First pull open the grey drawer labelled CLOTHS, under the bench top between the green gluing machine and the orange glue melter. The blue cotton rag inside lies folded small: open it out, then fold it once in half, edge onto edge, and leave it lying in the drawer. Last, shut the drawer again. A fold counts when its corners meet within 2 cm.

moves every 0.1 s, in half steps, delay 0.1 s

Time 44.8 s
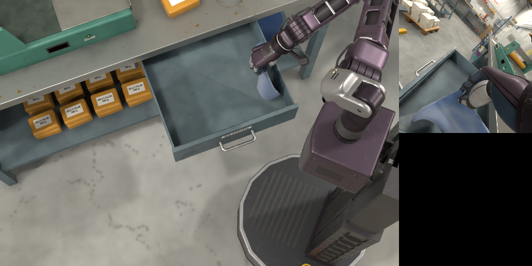C572 R538905433498600500405498470003t513529605i518547605m503543606r489539602l477540592e618839467

R467486570
R471498560
R478500543
R487500523
hold
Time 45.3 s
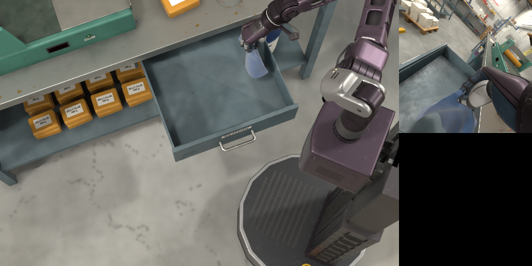C572 R531902448498600499405498468003t513529605i518547605m503543606r489539602l477540592e617840467

hold
hold
hold
hold
hold
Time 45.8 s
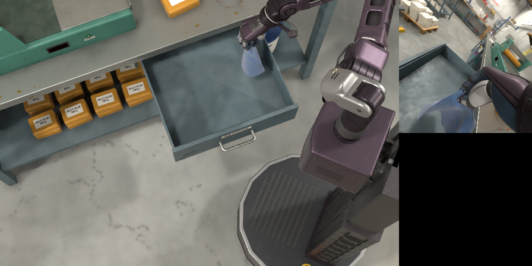C572 R531901449498600499405498468003t513529605i518547605m503543606r489539602l477540592e617841467

hold
hold
hold
hold
hold
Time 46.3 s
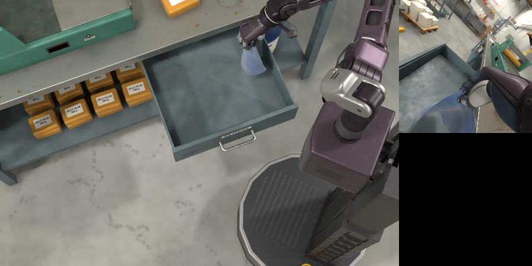C572 R531902449498600499405498469003t513529605i518547605m503543606r489539602l477540592e617841467

R484514491
R467530484
R449544475
R436554469
R430560463500500502500
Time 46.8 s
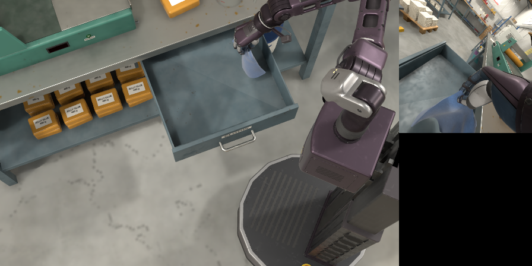C572 R525907447498600499405498468003t513529605i518547605m503543606r489539602l477540592e612853467

R430560461
R432560463500498502500
R434560465500498504500
R436560465
R438558467
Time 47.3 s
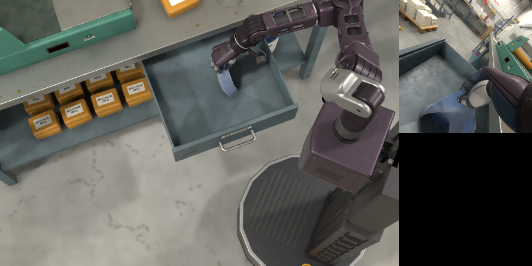C572 R508922438497600498405496468003t513529605i518547605m503543606r489539602l477540592e596876461

R438558465500498502500
R436558465500498504500
R436558465500498504500
R436560465
R436562465500498504500
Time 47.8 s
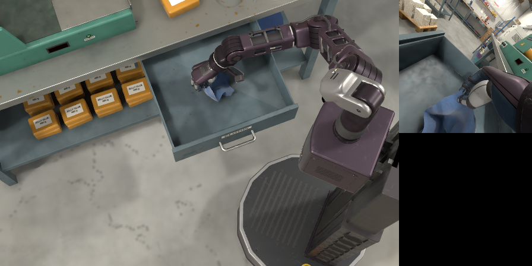C572 R494936430495600498406495466003t513529605i518547605m503543606r489539602l477540592e581889451

R438560465
R455558474
R471552483
R488542495
R496528498500500502500
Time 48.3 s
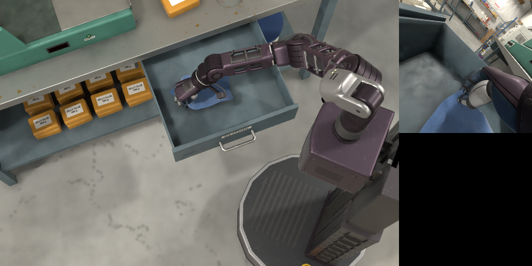C572 R479952422494600498407493465003t513529605i518547605m503543606r489539602l477540592e568895440

hold
R502504500
hold
hold
hold
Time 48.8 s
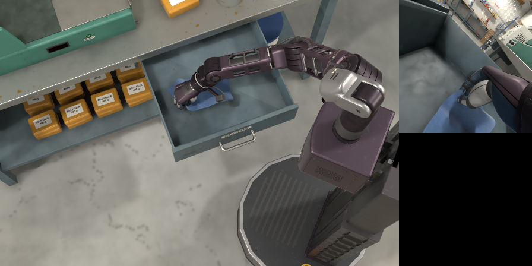C572 R479956422493600497407492465003t513529605i518547605m503543606r489539602l477540592e567896438

Rt501508498i499497499m501498499r500502500l499502501
Rt500499499i500505500m500508500r500507500l498509501
Rt500489500i500514501m500516501r499520501l499523501
Rt500486500i500516500m500518499r499522501l501523500
Rt500486500i500513500r500515500
Rt500493500m500508499r501508499l502507499
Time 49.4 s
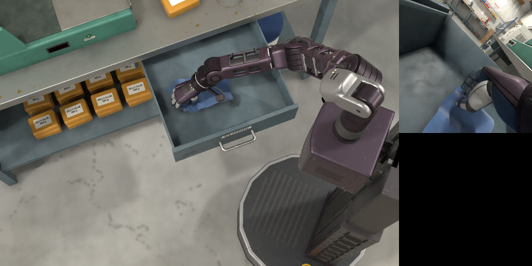C572 R479956422493600497407492465028t513519605i518560606m503558606r489558603l476561593e567896438

Ri500502500r501505499l501503499
Rm500502500
hold
hold
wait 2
R496484496
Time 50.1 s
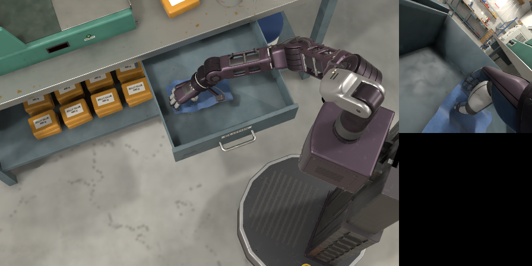C572 R479956423493600497407492465037t513514605i518564606m503564605r490565602l477566592e567896438

R492464494
R496442502500502500500
R509428514502506498500
R534424532502508494500
R556428545502512492500
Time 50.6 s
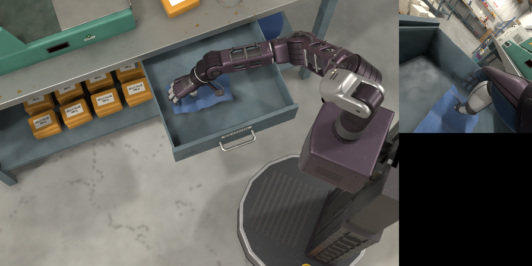C572 R479944424494600498406493467037t513514605i518564606m503564605r490565602l477566592e568893442

R571442557502514494500
R579454560502514494500
R583468560500516494500e582458548
R585480558500516496500
R571488549500514498500
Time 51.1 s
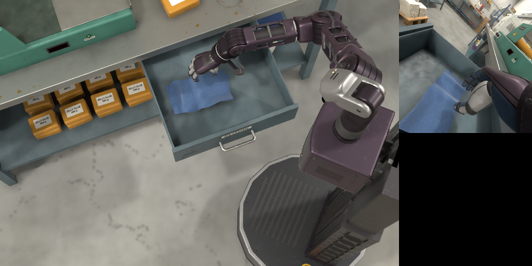C572 R498932439498600500402498480037t513514605i518564606m503564605r490565602l477566592e585885454

R550492534500510498500
R525496517
hold
hold
hold
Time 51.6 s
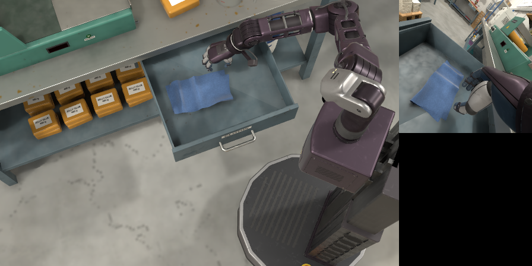C572 R507930446499600500401499485037t513514605i518564606m503564605r490565602l477566592e596880459

R494506492500508500500t500489500i500511500m500512500r500511500l500511499
R485516485500516500500t500483500i500517500m500517500r500515500l500515497
R475528473500526498500t500485500r500515500l500513497
R466534470500534498500
R464536466502538498500
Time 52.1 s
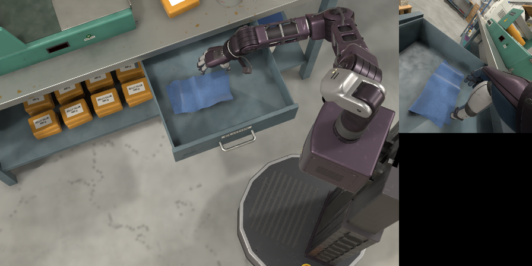C572 R503934442500600500400500498068t513499605i518580606m503580605r490580602l477580589e594884456

R466534466502538500500l500501500
R466534466502538500500
R464536468500538500500
R464538466500536500500
R466538466500536500500
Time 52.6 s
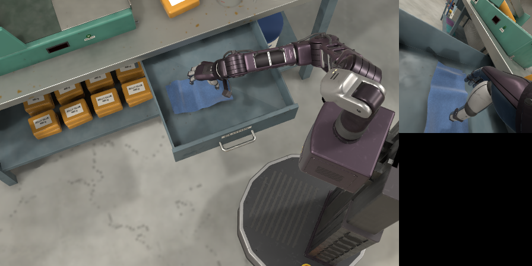C572 R495942435500600500404501528070t513498605i518581606m503581605r490581602l477582589e585898442

R475538471502530498500
R481540481502524498500
R489542489
R496542494
R500534498
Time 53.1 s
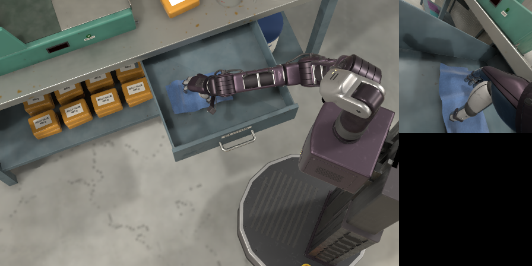C572 R490954429502600500413502549070t513498605i518581606m503581605r490581602l477582589e577905429

R500522500500500502500
R500512498
hold
hold
hold
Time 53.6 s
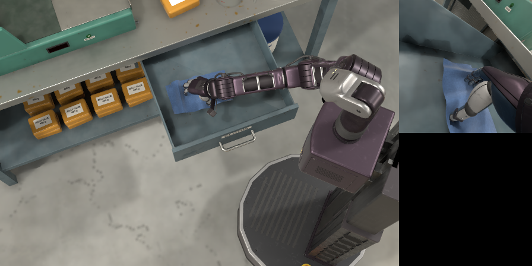C572 R490958429501600500413501549070t513498605i518581606m503581605r490581602l477582589e577905427

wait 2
R500500498
R500502498
hold
R500502502500498500500
R502504508500490500500
R503504516500482500500
R505502522500474498500
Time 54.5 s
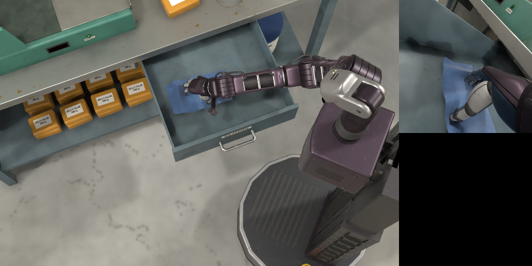C572 R490959430500600500411501545070t513498605i518581606m503581605r490581602l477582589e577905428

R505502528500470498500
R505502530500470498500
R507502530500468500500
R507502528500468500500
R505502528500468500500
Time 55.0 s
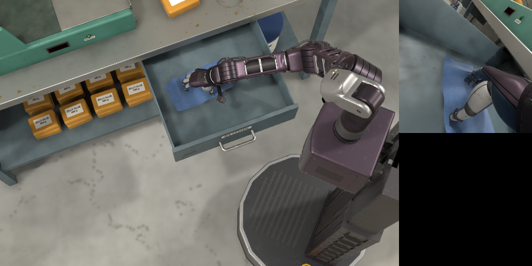C572 R491959437501600500402500521071t513498605i518581605m504581605r490581602l477582589e579900438

R505502528500470498500
R505502530500470498500
R505502528500468498500
R507502528500468500500
R507502528500468500500i500499500
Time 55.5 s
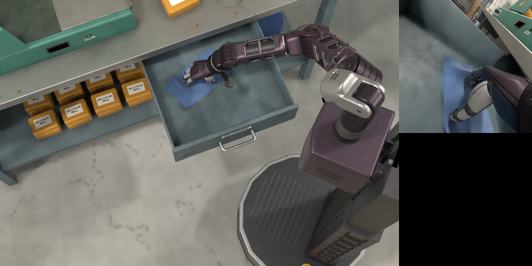C572 R492959444501600501400501494071t513498605i518581605m504581605r490581602l477582589e578892447

R505502526500472498500
R503500520500478498500
R502500510500488498500
R502502504500494500500
Rm500499501
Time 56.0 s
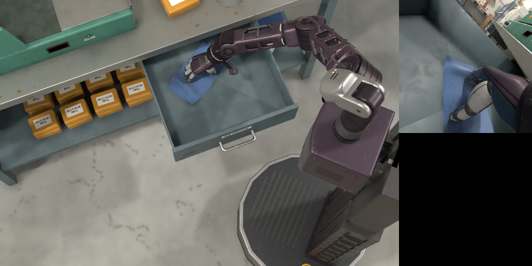C572 R493958449501600501403501476071t513498605i518581605m503582605r490581602l477582589e575887451

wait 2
Rm499499501
R500494496
R502482496m499498500
R500462494500502498500
R496444492498504498500m500500499
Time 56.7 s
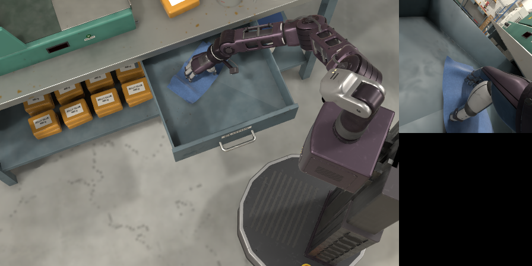C572 R493957449500600501403501475070t513498605i518581605m503581606r490581602l477582589e576887451

R481436485498506498500
R459436478500508500500m501501500
R437438475500510500500
R425446478500514500500
R427462484500514500500
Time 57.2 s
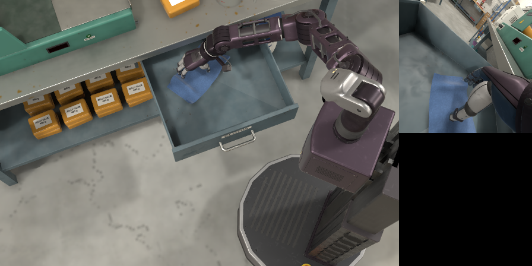C572 R486943445501600500402501480070t513498605i518581605m503581605r490581602l477582589e573883453

R439478489500512500500
R460490494500508500500
R482496495
hold
hold
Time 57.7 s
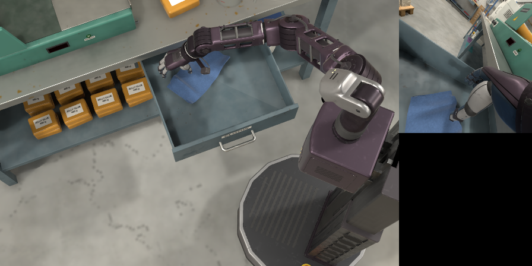C572 R473937443502600499401502489070t513498605i518581605m504581606r490581602l477582589e561883449

hold
hold
R500514502508502502500t500510500i500495500m500490500r500490500l500496502
R502530506516504501500
R502548508522506501500t500504500m500496500r500496500l500496502
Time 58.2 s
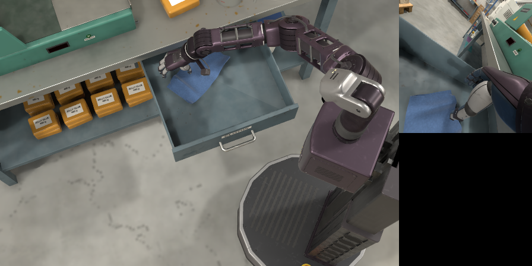C572 R473939444501600503401501490062t513502605i518578605m504576606r490577602l477580590e561883449

R503556512522506503500t500503500i500496500m500497500r500497500l500496501
R501558516516504503500i500496500l500496501
R499552520t500502500i500499500m500499500
R495542518t500513499i500494500m500496499
R493532516t500503500i500498500m500498500
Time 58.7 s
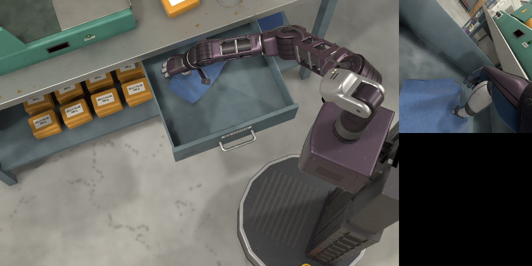C572 R473952448500599515400501493053t513507605i518573605m504571606r490572602l477572593e560888444

R495524510t501513498i500491499m500496499
R496514508t500494500i500501500m500502500
R498506502l500502499
Rl499503499
Rl500502499
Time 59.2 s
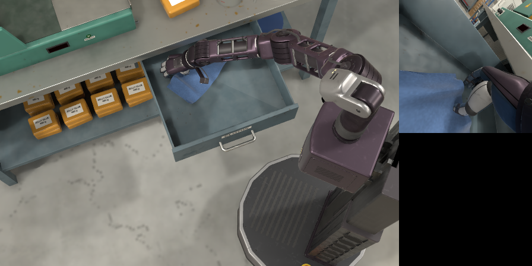C572 R472957451500599515400501493045t513512604i518569605m504570605r490571602l478571593e556888441

Rl499503499
Rl499502499
Rl499503499
hold
R502498500
hold
R502498498
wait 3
R500500498
R500502498
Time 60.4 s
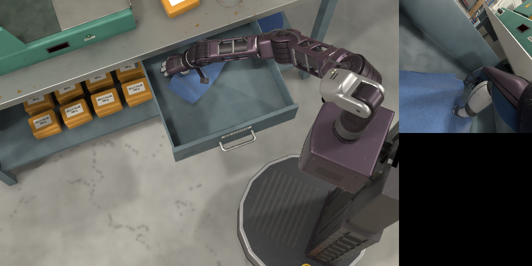C572 R472957451500599515400501493051t513508605i518571605m504571605r490571602l478570593e557888441

R500504498
hold
R502502500
hold
R500500498
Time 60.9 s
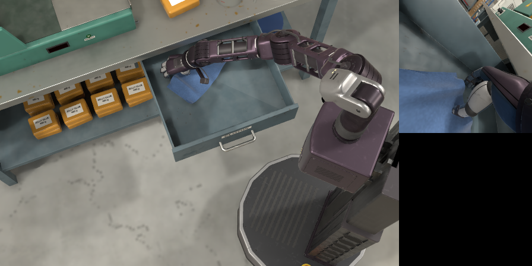C572 R472958451500599515400501493051t513508605i518571605m504571605r490571602l478570593e556888440

hold
hold
Rt500505500i500495500m500495500r500495500l499501499
Rl499501499
Rm500495500r500495500l499501499
Rt500505500i500495500m500495500r500495500l499502498
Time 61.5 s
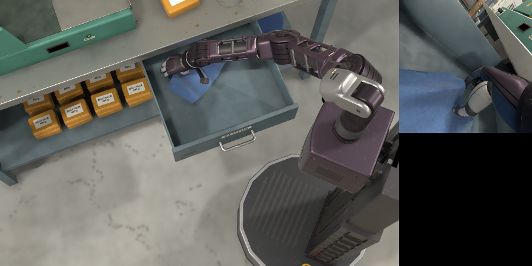C572 R472958451500599515400501493047t513509605i518569606m504569605r490569602l477569593e556888440

Ri500495500m500495500r500495500
Rt500504500i500495500m500495500r500495500l500502498
Rt500504500i500494500m500495500r500494500l500498499
Rt500504500i500494500m500495500r500494500l500495500
R502500498t500504500i500494500m500495500r500494500l500494500
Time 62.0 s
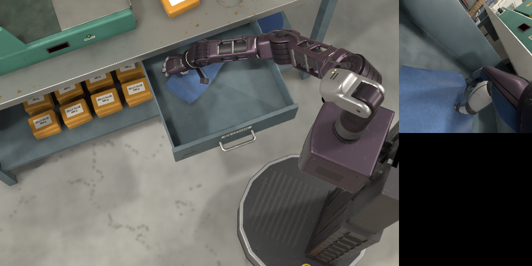C572 R472958451500599515400501493033t513515605i518561606m504561605r490561602l477570592e556888440

R502502498t500505500i500494500m500495500r500494500l500494500
R500504500t500505500i500494500m500495500r500494500l500495500
R500504498t500505500i500494500m500495500r500494500l500495500
Rt501506500i500494500m500495500r500494500l500495500
Rt501506500i500493500m500495500r500494500l500495500
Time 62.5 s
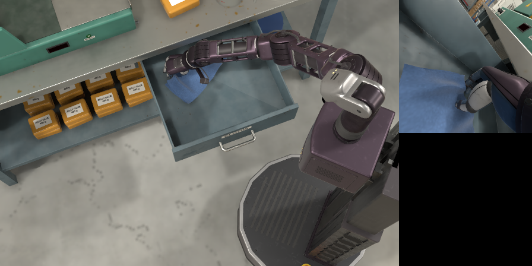C572 R472958451500599515400501493020t512520605i518552606m504553605r490552603l477561592e556888440

Rt501506500i500493500m500495500r500494500l500495500
Rt501506500i500493499m500495500r500494499l500495500
Rt501507500i500492498m500495500r500494499l500495500
Rt501507500i500493498m500495500r500494500l500495500
Rt501508500m500495500l500495500
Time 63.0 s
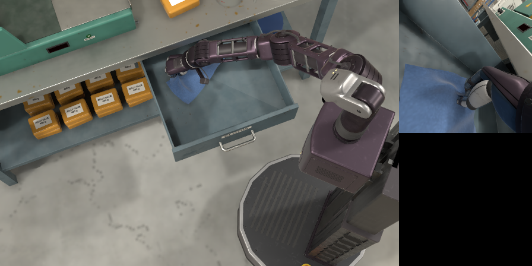C572 R472958451500599515400501493005t512527605i518543606m504546605r490543602l477553592e556888440

Rt501507499m500495500l500495500
Rt501503499m500494499l500495500
R502504500t501511497i499495498m500497498l501491500
Rt502516495i499493497m500496497
Rt502519494i499492496
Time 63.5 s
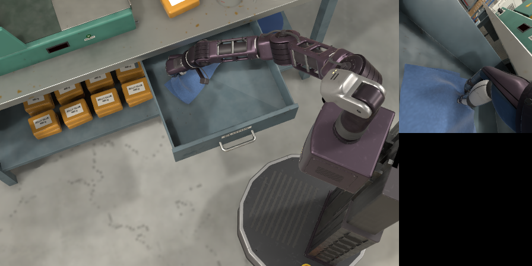C572 R472958451500599515400501493001t512528606i518541605m504542606r490539603l476545592e556888440

Ri499492497
R500502498
hold
R500504498
hold
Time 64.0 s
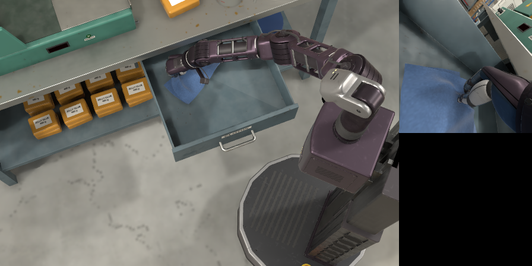C572 R472958451500599515400501493000t512530606i518541605m503543606r490539603l477540592e556888440

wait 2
R512488491498502500500
R521470483
R525456481496504500500
R521456481496504500500
R513472485
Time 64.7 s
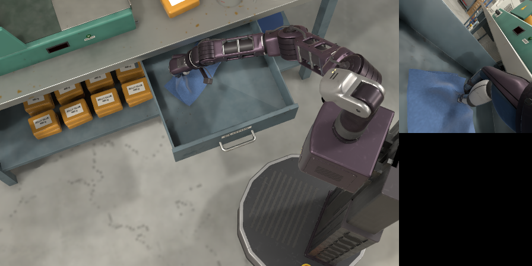C572 R475953449500599514400501495000t512530606i518541605m503543606r490539603l477540592e562888444

hold
hold
hold
hold
R519492489498508500500
R541486480496516500500
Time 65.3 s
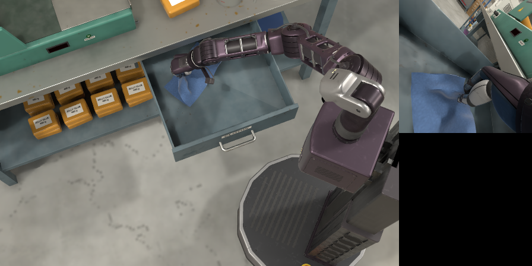C572 R477950447500599513400501496000t512530606i518541605m503543606r490539603l477540592e564888446

R567480473494524502500
R581476468492530502500
R586478462492534502500
R588484456492536502500
R588496452494534502500
